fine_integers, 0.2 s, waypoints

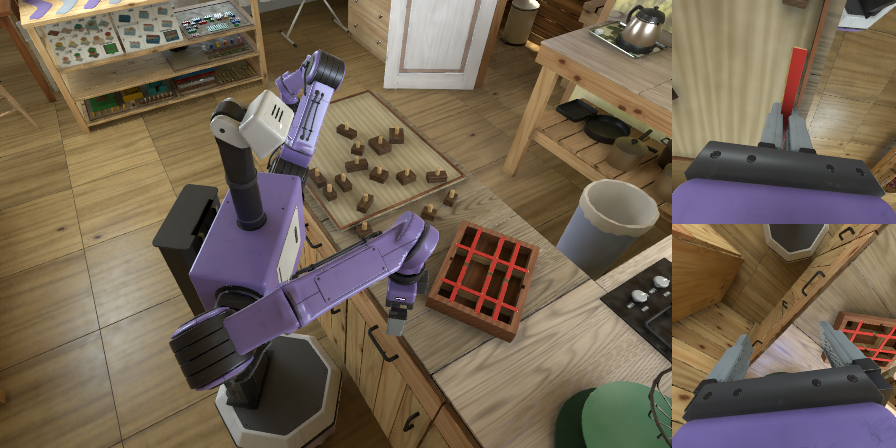R 392 -160 336, 0 0 -100, 0 100 0, 94. L -21 644 108, 0 1 -100, -79 -62 0, 11. Base. Camera 344 -596 1067, -11 65 -75, 99 16 0
39206,-16015,33647,-7,31410,0,9400,-2057,64361,10791,-28210,13703,14,1082,0,0,0

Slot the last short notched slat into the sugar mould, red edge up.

39195,-16031,33652,-7,31408,12,9400,7017,57963,14354,-25374,18568,-41,0,-1,-1,2
